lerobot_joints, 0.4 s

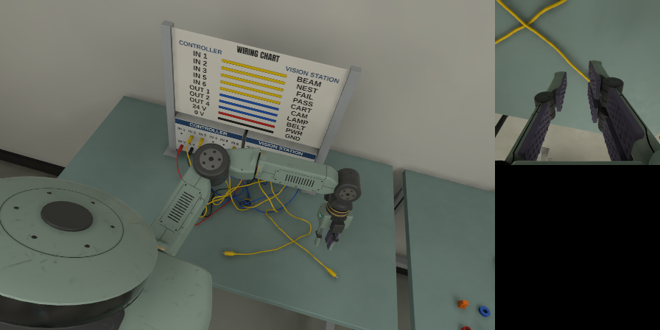R joints 6 109 94 82 63 88 -104, 581 -437 91, -12 -3 -99, 29 -96 0, 25. Torso joints 612. Base. Camera -32 -233 1041, 66 8 -75, 24 -96 12
{"j1.pos": 6.0, "j2.pos": 109.4, "j3.pos": 93.8, "j4.pos": 82.0, "j5.pos": 63.2, "j6.pos": 87.6, "j7.pos": -103.8, "grip.pos": 21, "t1.pos": 612.1, "forward.pos": 0.0, "left.pos": 0.0, "turn_left.pos": 0.0}

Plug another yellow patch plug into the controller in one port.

{"j1.pos": 10.8, "j2.pos": 111.4, "j3.pos": 98.1, "j4.pos": 85.8, "j5.pos": 63.9, "j6.pos": 78.4, "j7.pos": -145.0, "grip.pos": 21, "t1.pos": 612.8, "forward.pos": 0.0, "left.pos": 0.0, "turn_left.pos": 0.0}
